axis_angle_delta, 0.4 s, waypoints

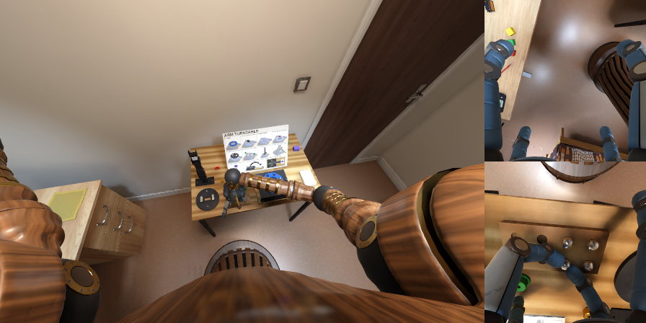R 474 -11 15, 0 0 -100, 60 80 0, 9, tips 0 -14 162, 127 0 171, 0 14 162, -129 0 171. L 0 674 421, 0 -1 -100, 95 -32 1, 195, tips 0 110 179, 110 0 179, 0 -110 179, -110 0 179. Base. Camera 105 -6 988, 54 -7 -84, -13 -99 0

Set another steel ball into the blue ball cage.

right position: 0.5 -0.9 4.0; rotation: 0.05 0.40 -0.91 0.5; gripper: 0.0; thumb: 0.0 0.5 -0.4; index: -1.0 0.0 0.5; middle: 0.0 -0.8 -0.6; ring: 0.5 0.0 0.3
left position: 0.0 0.0 0.0
base: 0.0 0.0 0.0
